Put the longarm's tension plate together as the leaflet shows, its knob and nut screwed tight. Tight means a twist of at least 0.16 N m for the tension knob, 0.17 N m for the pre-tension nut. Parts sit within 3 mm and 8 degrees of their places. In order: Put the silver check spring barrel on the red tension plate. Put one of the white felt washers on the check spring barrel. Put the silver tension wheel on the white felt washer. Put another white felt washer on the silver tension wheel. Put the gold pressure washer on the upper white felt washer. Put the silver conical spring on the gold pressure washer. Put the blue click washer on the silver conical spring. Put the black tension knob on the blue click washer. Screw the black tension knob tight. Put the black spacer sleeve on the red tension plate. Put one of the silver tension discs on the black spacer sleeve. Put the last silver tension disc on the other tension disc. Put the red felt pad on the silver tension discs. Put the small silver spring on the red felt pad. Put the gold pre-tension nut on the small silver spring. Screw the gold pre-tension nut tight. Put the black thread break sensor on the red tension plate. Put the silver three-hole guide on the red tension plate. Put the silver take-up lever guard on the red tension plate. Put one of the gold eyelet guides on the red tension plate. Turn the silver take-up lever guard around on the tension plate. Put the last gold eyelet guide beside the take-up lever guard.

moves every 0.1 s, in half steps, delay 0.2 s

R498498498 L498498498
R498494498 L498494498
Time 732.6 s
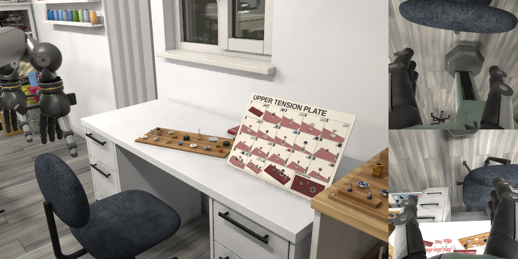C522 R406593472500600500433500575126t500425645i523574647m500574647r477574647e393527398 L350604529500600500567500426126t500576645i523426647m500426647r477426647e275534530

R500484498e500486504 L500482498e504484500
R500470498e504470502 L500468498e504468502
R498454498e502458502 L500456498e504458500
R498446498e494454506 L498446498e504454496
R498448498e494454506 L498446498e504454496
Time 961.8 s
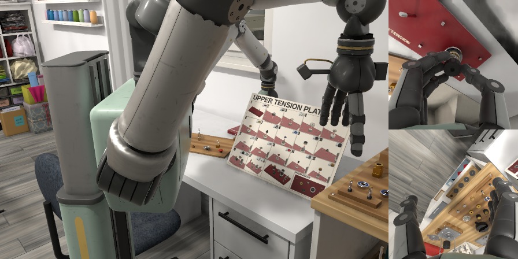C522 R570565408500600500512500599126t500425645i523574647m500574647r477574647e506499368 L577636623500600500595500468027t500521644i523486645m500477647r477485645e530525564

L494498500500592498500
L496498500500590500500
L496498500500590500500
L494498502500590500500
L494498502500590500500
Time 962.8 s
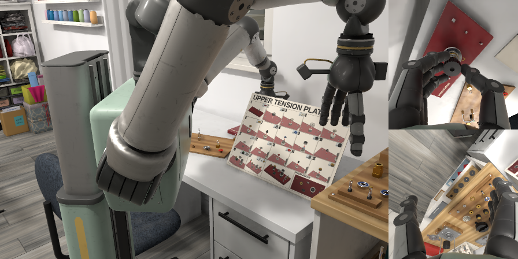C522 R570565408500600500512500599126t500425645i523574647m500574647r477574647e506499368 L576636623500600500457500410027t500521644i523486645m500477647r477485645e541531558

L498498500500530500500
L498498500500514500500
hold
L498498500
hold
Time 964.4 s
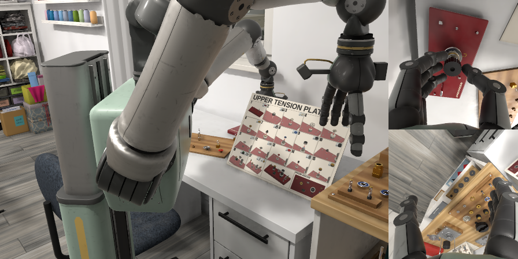C522 R570565408500600500512500599126t500425645i523574647m500574647r477574647e506499368 L576636623500600500432500427036t500526645i523481645m500472647r477481645e543533557

Lm500501500
hold
L498496498500488500500i500499500r500499501
L498496498500470500500
L498498498500450500500
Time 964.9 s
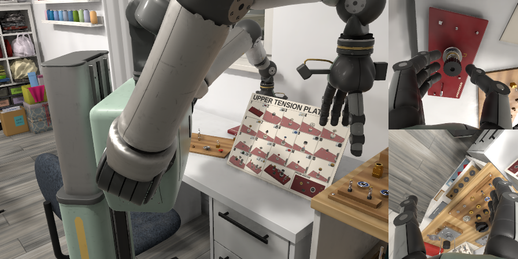C522 R570565408500600500512500599126t500425645i523574647m500574647r477574647e506499368 L576636623500600500432500427045t500531645i523471647m500469647r477471646e543533557

L498498498502432500500
L498496498502414500500
L498496498500400500500
L498498498500396500500
L500496498502394500500
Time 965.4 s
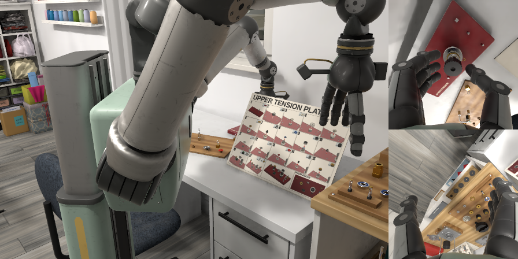C522 R570565408500600500512500599126t500425645i523574647m500574647r477574647e506499368 L576636623500600500478500402045t500531645i523470646m500469647r477470647e540530559

L500496498502396500500
L498496498500396500500
L498498498500396500500
L498498500500394500500
L500498500502394500500
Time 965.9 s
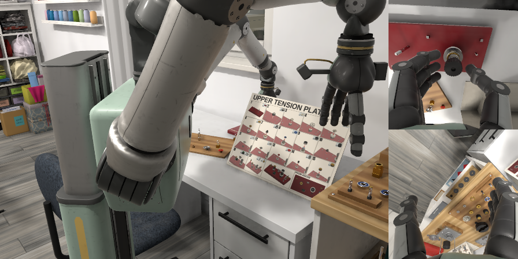C522 R570565408500600500512500599126t500425645i523574647m500574647r477574647e506499368 L576636623500600500570500428045t500531645i523470646m500469647r477470647e532526563

L500496500502394500500
L498496498500396500500
L498496498500394500500
L498498498500396500500
L498498498502396500500
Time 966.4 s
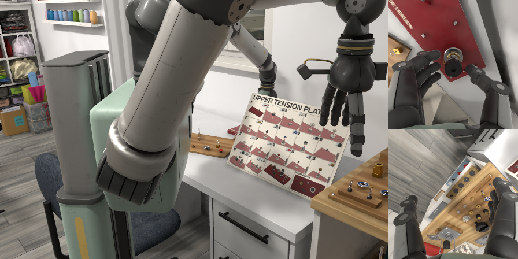C522 R570565408500600500512500599126t500425645i523574647m500574647r477574647e506499368 L576636623500600500598500520045t500531645i523470646m500469647r477470647e526526569

L498498498500394500500
L498496498500394500500
L496498500500396500500
L496498500500394500500
L498498498500396502500e494520514
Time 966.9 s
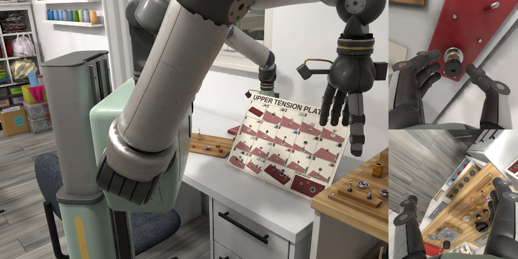C522 R570565408500600500512500599126t500425645i523574647m500574647r477574647e506499368 L576636623500600500536500593045t500531645i523470646m500469647r477470647e520529575

L498498498500396502500e498520512
L498498496500394500500
L498496496500394500500
L498496498500394500500
L496498498500394500500
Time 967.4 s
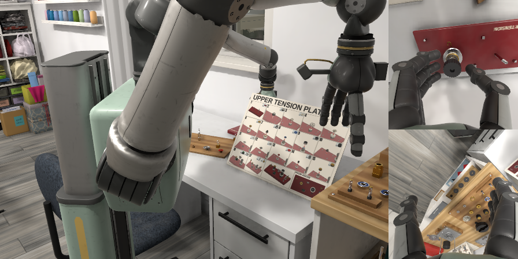C522 R570565408500600500512500599126t500425645i523574647m500574647r477574647e506499368 L576636623500600500441500581045t500531645i523470646m500469647r477470647e516534580

L496498498500396500500
L498498498500396500500
L498498498500396500500
L498498496500394500500
L498498496500396500500e504516504
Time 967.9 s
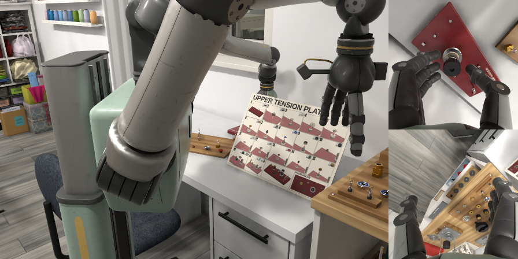C522 R570565408500600500512500599126t500425645i523574647m500574647r477574647e506499368 L576636623500600500400500494045t500531645i523470646m500469647r477470647e513542585

L498498498500398500500e506504500
L498496498500408500500e504506500
L498496496500420500500e502512504
L498498498500442500500
L498498500500462500500
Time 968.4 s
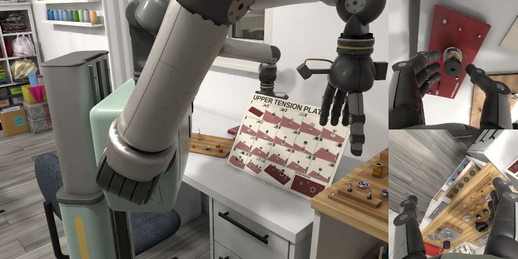C522 R570565408500600500512500599126t500425645i523574647m500574647r477574647e506499368 L576636623500600500447500415045t500531645i523470646m500469647r477470647e513545587

L496498498500480500500
hold
hold
L498498498
hold
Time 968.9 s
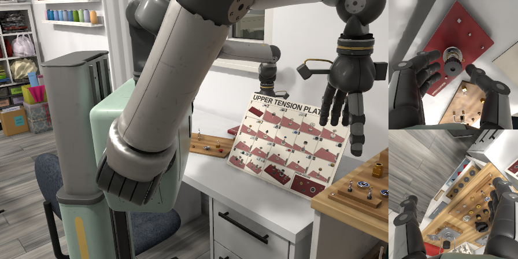C522 R570565408500600500512500599126t500425645i523574647m500574647r477574647e506499368 L576636623500600499477499403045t500531645i523470646m500469647r477470647e512547588

Lt500499500i500502500m500502500r500502500
Lt500495500i500505500m500506500r500506500
Lt500492500i500508500m500509500
Li500505500m500506500r500506500
Li500505500m500506500r500506500
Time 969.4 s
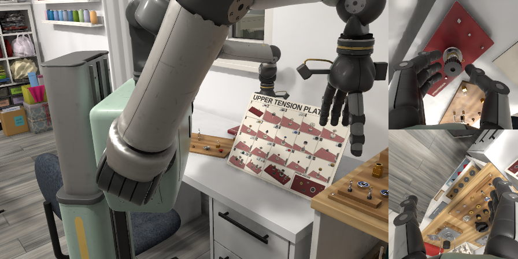C522 R570565408500600500512500599126t500425645i523574647m500574647r477574647e506499368 L576636623500600499476499403039t500529645i523473646m500473647r477473647e512547588

Lt500495500i500505500m500501500r500505500
Lt500498499i500501500m500502499r500501499
Lt500497499m500503499r500500499
Li500499500m500504499
Lt500495499i500502500m500506499r500502500
hold
Li500502499
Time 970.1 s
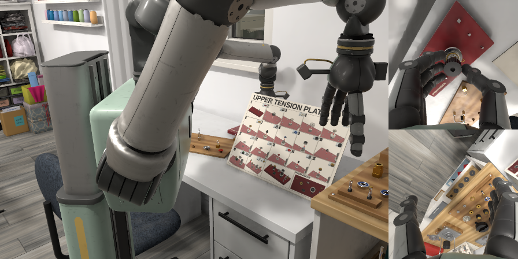C522 R570565408500600500512500599126t500425645i523574647m500574647r477574647e506499368 L576636623500600499476499403028t500523645i523480647m500477647r477480646e512547588

Lt500495499
Li500501500m500506499r500501500
Li500501500
Lt500494499
L498498498502510500500t500494498m500507498
L498498498502522500500i500501500r500501500
L498496500500536500500t500494498m500508498
L498496500500550500500t500493498i500501500r500501500
L498498498500568500500i500501500r500502500
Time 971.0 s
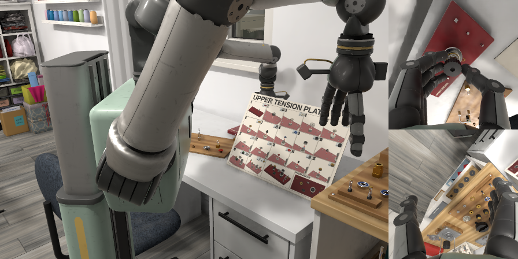C522 R570565408500600500512500599126t500425645i523574647m500574647r477574647e506499368 L576636623500600500466500406028t500522645i523482646m500477647r477482646e512547588

L496498498500580500500t500492498i500502500m500508498
L496498500500584500500t500493498i500501500r500501500
L498498500500586500500
L500496496498588500500m500508498
L498496496500588500500t500494498m500507498
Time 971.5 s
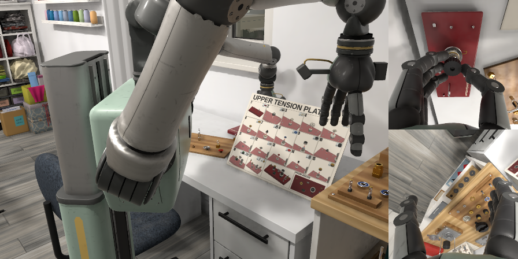C522 R570565408500600500512500599126t500425645i523574647m500574647r477574647e506499368 L576636624500600500414500449027t500521645i523484646m500477647r477484646e513543586

L496496498500586498500t500495499i500499500r500499500
L496496500500586498500m500508498e509476484
L498498500500588500500t500496499
L498498498500588500500t500498499i500498500m500506498r500498500
L498498498500588500500
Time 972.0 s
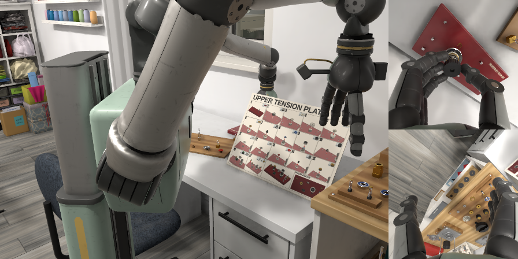C522 R570565408500600500512500599126t500425645i523574647m500574647r477574647e506500368 L576636623500600500404500528027t500521645i523483646m500477647r477484646e514538583

L498498500500588500500
L498498498500586500500
L498498498500586500500
L498498498500586500500t500496499
L498498500500586498500
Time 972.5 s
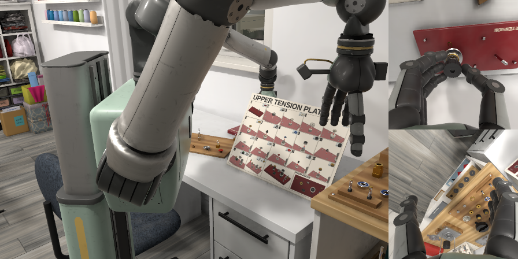C522 R570565408500600500512500599126t500425645i523574647m500574647r477574647e506500368 L576636623499600500455500589028t500523645i523481646m500477647r477482646e518532578

L500496498500588498500
L500498496500588500500
L498498498500588500500m500505499
L500498498500586498500
L502498496500586498500t500495499i500501500m500505499r500501500
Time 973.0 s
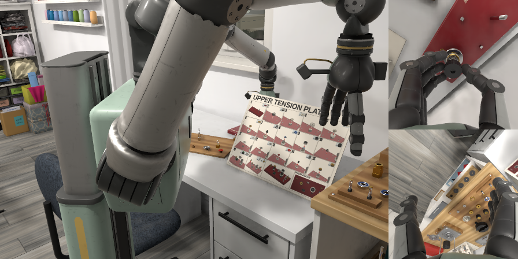C522 R570565408500600500512500599126t500425645i523574647m500574647r477574647e506500368 L576636624499600500535500594027t500523645i523481646m500478647r477482646e521528573

L498498496500584500500t500496499e525492479
L498498498500572500500
L498496496500558500500t500494498
L496498498500542500500t500495499i500499500m500504499r500499500
L498498498500530498500m500504499
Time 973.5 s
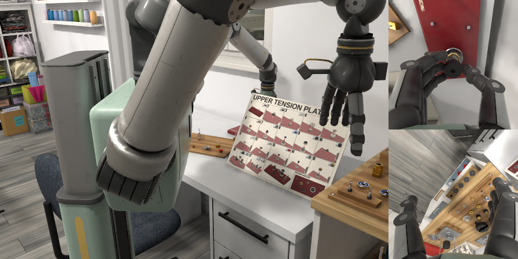C522 R570565408500600500512500599126t500425645i523574647m500574647r477574647e506499368 L576636624500600500589500546027t500523645i523482646m500478647r477483646e526526569

Lt500494498i500501500m500505499r500500499
L496496498500504500500t500493498r500501500
Lt500492498m500506499
Lt500491497r500502500
L498498496500502500500t500490497i500501499m500507498
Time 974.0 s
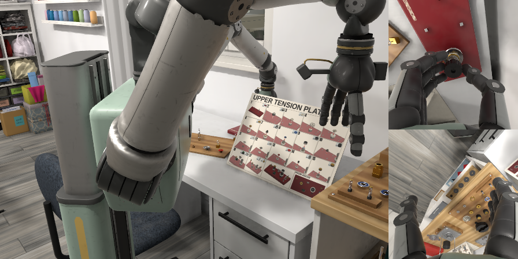C522 R570565408500600500512500599126t500425645i523574647m500574647r477574647e506499368 L576636624500600500596500528027t500523645i523483646m500478647r477482646e527526567

L498498496500510500500
L496496496500520500500t500491497
L496496496500534500500
L496496496500548500500
L496496494500564500500
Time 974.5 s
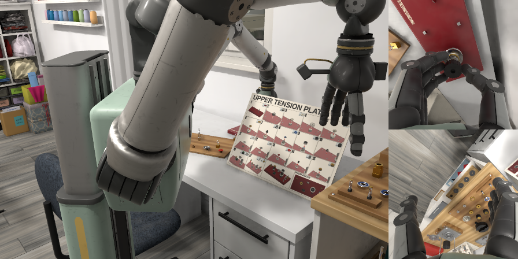C522 R570565408500600500512500599126t500425645i523574647m500574647r477574647e506499368 L577636624500600500598500518027t500523645i523484645m500478647r477484646e528526567

L496496492500574500500
L494496496500580500500
L496498498500582500500
L496498502500582498500
L498498502500584498500m500508498
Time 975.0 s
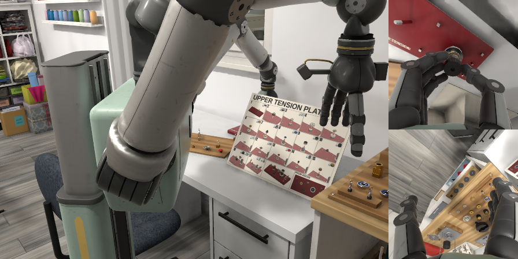C522 R570565408500600500512500599126t500425645i523574647m500574647r477574647e506499368 L576636623500600500590500455027t500522645i523484645m500478647r477484646e532526563

L496498500500582500500
L494498498500582500500
L492498498500582500500
L496498498500580500500
L496498500500568500500t500493498i500500501
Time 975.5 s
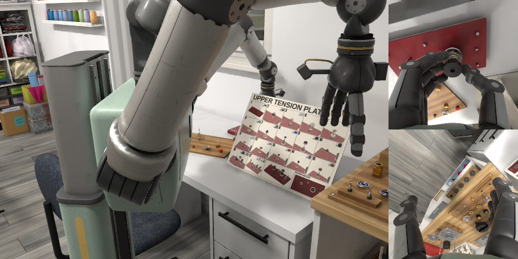C522 R570565408500600500512500599126t500425645i523574647m500574647r477574647e506499368 L577636623500600500533500405027t500522645i523484645m500477647r477484646e537528560

L500498502500556500500t500492498m500509498e508510500
L502498500500540500500e502506502
L500498500500528500500i500501500e500504502
L498498500500514498500t500493498m500508498
Li500500499m500507498
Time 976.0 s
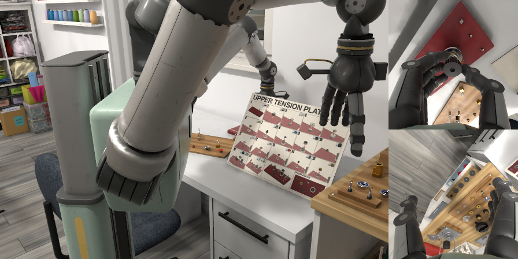C522 R570565408500600500512500599126t500425645i523574647m500574647r477574647e506499368 L576636623500600500479500402027t500521645i523484646m500477647r477484646e540530559

L498498500500502500500t500494498i500499500
Lt500495498r500499500
Lt500494498m500508498
Lt500493498
Lt500491498i500501500m500509498r500501500
Lt500491497
Lr500502499
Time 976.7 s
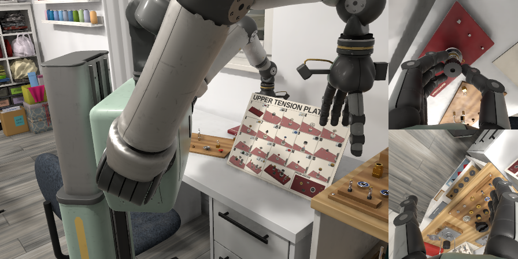C522 R570565408500600500512500599126t500425645i523574647m500574647r477574647e506499368 L577636623500600500477500403027t500522645i523484646m500477647r477484646e540530559

Lr500501500
Lt500493498m500508498
Li500499500r500499500
Lt500494498m500507498
hold
L498496500500508500500
L498496498500516500500t500493498m500508498
L498498498500518500500t500491498i500501500m500509498r500501500
L496498498500518500500t500491497
L496496498500520500500m500509497
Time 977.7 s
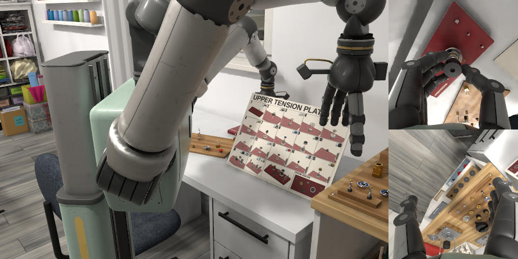C522 R570565408500600500512500599126t500425645i523574647m500574647r477574647e506499368 L577636623500600500470500405027t500522645i523483646m500477648r477484645e540530559

L498496498500518498500t500492498m500508498
L500498498500512498500t500494498i500499500r500499500
hold
Lt500495498m500507498
Lt500496499
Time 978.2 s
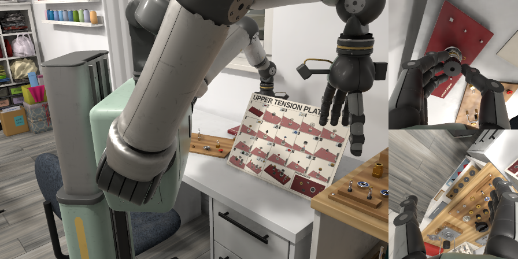C522 R570565408500600500512500599126t500425645i523574647m500574647r477574647e506499368 L576636623500600500457500410027t500521645i523484646m500477648r477484645e541531558

Lt500492498i500501500m500510497r500501500
Lt500482493i500506498m500515495r500506498
Lt500472487i500512496m500521493r500512496
Lt500471485i500512496m500523492r500512496
Lt500471485m500526491r500509497
L502496500m500528490
hold
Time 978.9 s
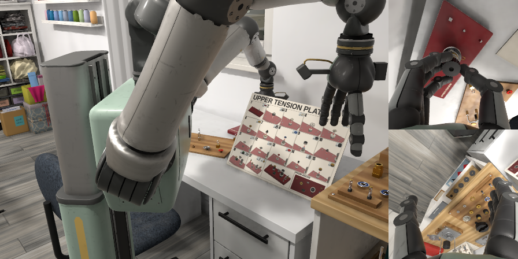C522 R570565408500600500512500599126t500425645i523574647m500574647r477574647e506499368 L576636623500600500457500410025t500518644i523490644m500476648r477495642e541531558

hold
L502496500500508500500
L502496502500514500500
L502496502500518500500
L502496502500518500500
L500496502500518500500
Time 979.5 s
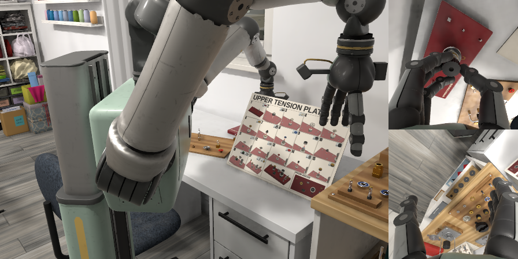C522 R570565408500600500512500599126t500425645i523574647m500574647r477574647e506499368 L576636623500600500453500412025t500518644i523491644m500476648r477498641e541531558

L502496502500518498500t500473486i500504498r500499500
hold
hold
L502496502500502500500t500479491i500503499m500521493
Lt500493497i500501500m500508498
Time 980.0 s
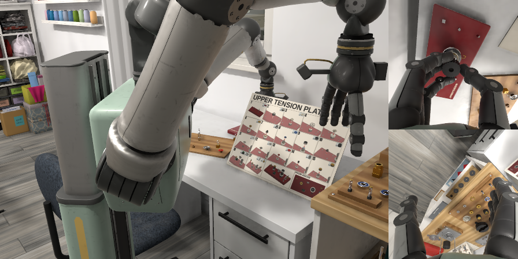C522 R570565408500600500512500599126t500425645i523574647m500574647r477574647e506499368 L576636623500600500441500419025t500518644i523492643m500476648r477498641e542532558

Lt500501500i500499500m500500501
Lm500499500
Li500498500m500499500r500499500
L498496500t500499499m500498499r500498500
Lt500501499i500496500m500497499r500496500
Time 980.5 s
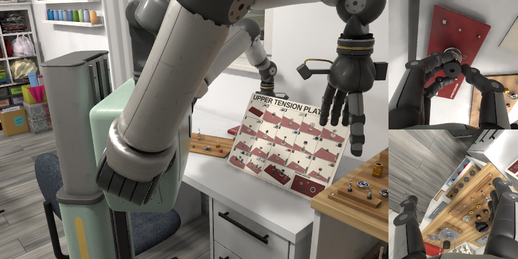C522 R570565408500600500512500599126t500425645i523574647m500574647r477574647e506499368 L576636623500600500441500419029t500522645i523491643m500475648r477497641e542532558

Lt500505500i500489502m500494500r500488503
Lt500511500i500484503m500493500r500480505
Lt500515500i500482502m500491499r500477504
Lt500509500i500487501m500495499r500482503
Lt500504500m500498499
Li500496501m500501500r500495501
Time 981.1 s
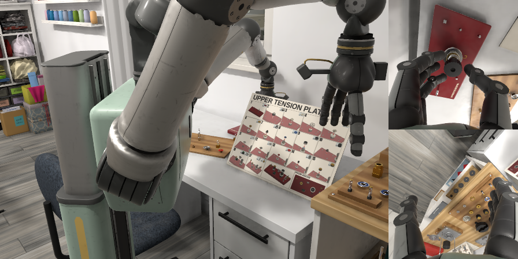C522 R570565408500600500512500599126t500425645i523574647m500574647r477574647e506499368 L576636623500600500441500419046t500531645i523475646m500467647r477478645e542532558

Lm500502500
Li500499500
Lr500499500
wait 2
L498488498t500497500i500503500m500504500r500504500
L498478498t500496500i500505500m500505500r500505500
L498466498500496500500t500496500m500505500r500505500e484478499
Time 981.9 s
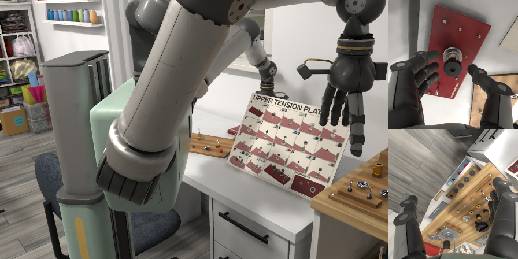C522 R570565408500600500512500599126t500425645i523574647m500574647r477574647e506499368 L576636623500600500441500419051t500535644i523467646m500467647r477467647e542532558

L496458498500494500500t500496500i500504500m500504500r500504500e472466501
L486458500500490500500t500496500m500503500e468464503
L474466505500482500500e470472503
L462480511500472500500t500499500e472480507
L451492516500466500500
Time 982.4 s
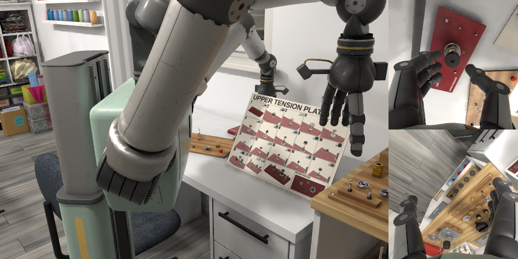C522 R570565408500600500512500599126t500425645i523574647m500574647r477574647e506499368 L575628623500600500445500417040t500530645i523473646m500473647r477473647e537525558

L441498520500462500500t500495499i500502499m500503499r500503499
L439498520500462500500t500499500i500501500m500501500r500500501
L439496518502462500500t500498500m500501500r500501500
L441494518502462502500t500501500m500499500r500499500
L443494520500462500500m500499500
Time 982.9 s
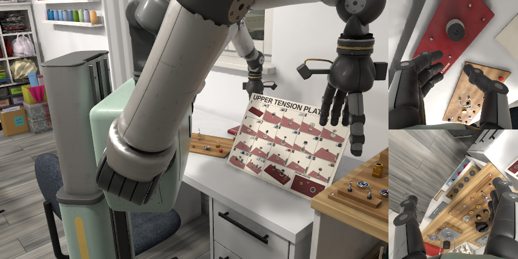C522 R570565408500600500512500599126t500425645i523574647m500574647r477574647e506499368 L562626628500600499473499404034t500527644i523474646m500475646r477475646e529520561

L441494520500462500500
L439494520500462500500
L441494518500462500500
L443496518500462500500
L443496518500464500500
